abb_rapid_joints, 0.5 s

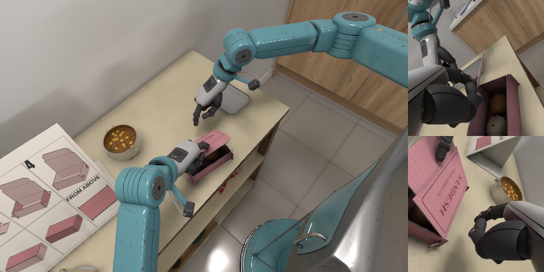R joints 82 30 -77 88 78 -65 -6, 537 -73 916, -6 -12 -99, 46 88 -13, 0, tips 33 78 94, 29 110 122, 5 40 64. L joints 49 41 -40 115 76 -71 -20, 451 105 941, 5 -14 -99, -30 94 -15, 0, tips 33 -78 94, 29 -110 121, 6 -41 64. Torso joints 285. Base. Camera 240 245 1511, 38 -34 -86, -74 -67 -5
T_ROB_R: MoveAbsJ [81.8,29.7,-77.3,88.5,78.5,-64.6,-6.2], vmax, fine, tool0;
T_ROB_R: g_MoveTo 0.0;
T_ROB_R: Set_thumb [32.5,78.0,94.3];
T_ROB_R: Set_index [29.0,109.8,121.6];
T_ROB_R: Set_middle [5.3,40.0,64.4];
T_ROB_L: MoveAbsJ [49.3,40.9,-40.0,115.3,76.5,-71.4,-19.8], vmax, fine, tool0;
T_ROB_L: g_MoveTo 0.0;
T_ROB_L: Set_thumb [32.5,-78.4,93.8];
T_ROB_L: Set_index [28.6,-110.3,121.0];
T_ROB_L: Set_middle [5.9,-40.7,63.5];
Set_torso [284.8];
Set_base [0.0,0.0,0.0];

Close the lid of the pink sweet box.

T_ROB_R: MoveAbsJ [81.6,24.0,-79.4,87.9,75.1,-64.2,-1.6], vmax, fine, tool0;
T_ROB_R: Set_thumb [32.4,77.9,94.3];
T_ROB_R: Set_index [29.1,109.6,121.7];
T_ROB_R: Set_middle [5.4,40.2,64.8];
T_ROB_L: MoveAbsJ [35.3,44.7,-39.6,118.3,72.3,-58.5,-24.5], vmax, fine, tool0;
T_ROB_L: Set_thumb [32.5,-77.4,94.8];
T_ROB_L: Set_index [28.6,-109.3,121.4];
Set_base [-0.2,0.0,0.0];
